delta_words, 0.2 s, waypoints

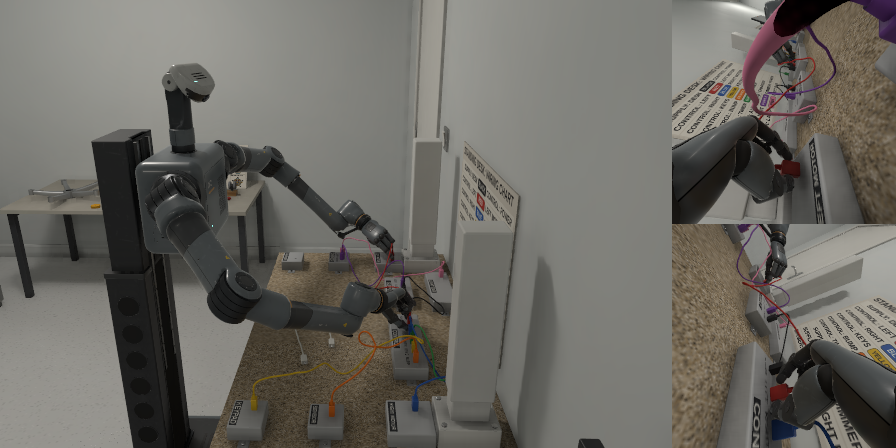R 192 749 1306, 60 80 7, 35 -34 88, 13, tips 16 26 124, 25 67 125, 6 44 75, -13 41 65. L 191 747 1775, 66 75 -7, -25 30 92, 8, tips 13 -31 123, 25 -65 126, 6 -45 63, -14 -43 56. Base. Camera 808, 0 34 94, 100 0 0

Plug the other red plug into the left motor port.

R right 1 tipaway 0 open 1t501500500i500500500m500500500r500500501 L up 1 tipaway 0 open 8t503506500i500496499m500501509r500502509 B500500500
